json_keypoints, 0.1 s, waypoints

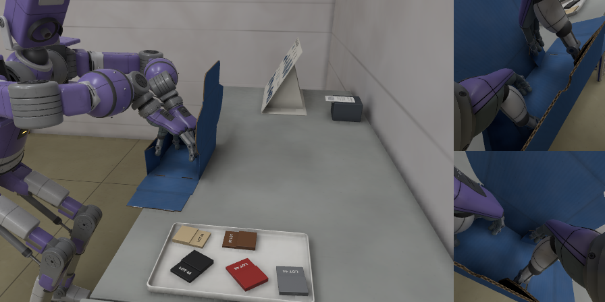R 563 -81 837, 1 0 -100, 100 -4 1, 93, tips 17 -7 125, 22 101 126, 4 101 125, -12 101 121. L 564 41 797, 0 0 -100, -88 47 0, 63, tips 15 -8 125, 24 -85 125, 6 -85 125, -10 -40 66. Base. Camera 849 -1053 1300, -13 90 -41, 99 14 1
{"right": {"points": [561.9, -80.6, 957.3, 506.1, -78.8, 836.9, 619.3, -83.0, 837.6], "thumb": [17.2, -7.4, 124.5], "index": [21.5, 101.0, 125.7], "middle": [3.6, 100.5, 125.1], "ring": [-12.2, 101.4, 121.4]}, "left": {"points": [563.4, 41.1, 917.2, 527.5, 60.7, 797.0, 600.2, 21.5, 797.3], "thumb": [14.7, -7.7, 124.6], "index": [23.6, -85.5, 125.3], "middle": [6.2, -85.1, 125.1], "ring": [-9.9, -40.2, 66.0]}, "base": [0.0, 0.0, 0.000]}

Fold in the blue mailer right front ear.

{"right": {"points": [566.6, -110.3, 957.3, 509.8, -108.4, 837.1, 624.2, -112.6, 837.5], "thumb": [16.7, -9.4, 124.1], "index": [20.7, 100.8, 125.7], "middle": [3.8, 101.3, 124.9], "ring": [-12.2, 101.6, 121.4]}, "left": {"points": [563.5, 42.7, 900.0, 527.8, 61.3, 780.0, 598.6, 23.4, 779.9], "thumb": [17.6, -14.3, 125.2], "index": [23.6, -86.6, 125.5], "middle": [6.3, -93.1, 127.1], "ring": [-10.0, -40.4, 66.3]}, "base": [0.7, 0.0, 0.000]}
